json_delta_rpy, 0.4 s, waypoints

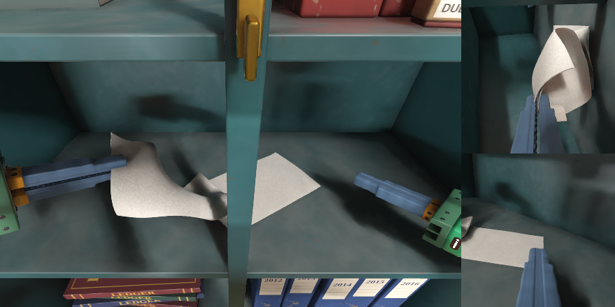R 414 -219 80, 79 59 -17, 60 -80 1, 0. L 359 146 157, 62 -75 -26, -16 20 -97, 3. Head 0 38. Camera 138 0 350, 79 0 -61, 0 -100 0

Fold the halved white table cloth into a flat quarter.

{"left": {"position": {"x": -7.9, "y": 11.5, "z": 2.6}, "rotation": {"roll": -0.5, "pitch": -0.4, "yaw": 1.0}, "grip": 0.00}}
